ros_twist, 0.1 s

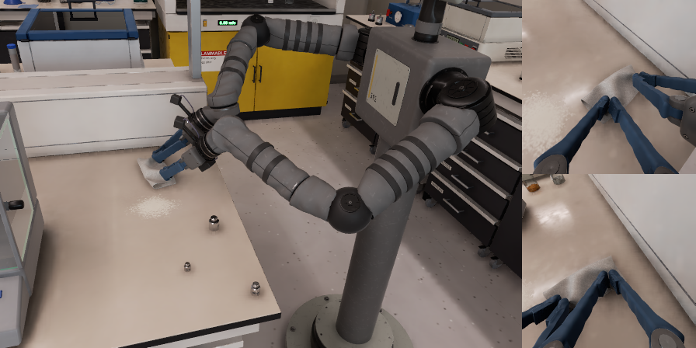R 722 -114 23, 73 -13 -67, -17 -99 0, 1. L 704 -17 23, 60 -44 -67, -60 -80 0, 0. Camera 738 995 649, -24 -81 -53, -97 25 6

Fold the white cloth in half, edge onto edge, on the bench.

right_twist: {linear: {x: -0.004, y: -0.015, z: 0.004}, angular: {x: 0.00, y: 0.00, z: 0.05}}
right_gripper: {position: 0.018}
left_twist: {linear: {x: 0.002, y: 0.010, z: 0.003}, angular: {x: -0.01, y: 0.00, z: 0.06}}
left_gripper: {position: 0.018}
